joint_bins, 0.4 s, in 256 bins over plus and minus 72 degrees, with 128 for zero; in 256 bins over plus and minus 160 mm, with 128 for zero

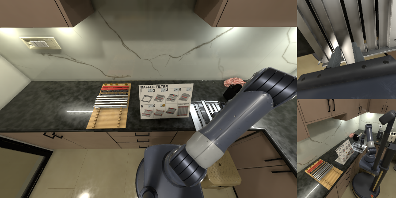R joints 51 51 89 -1 41 -51, 345 -352 76, -2 0 -100, 2 -100 0, 31. Torso joints 575. Base. Head 0 52. Camera 16 152 787, 62 0 -78, 0 -100 0

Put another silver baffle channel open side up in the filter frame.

128 132 128 128 124 128 0 128 128 128 128 128 128
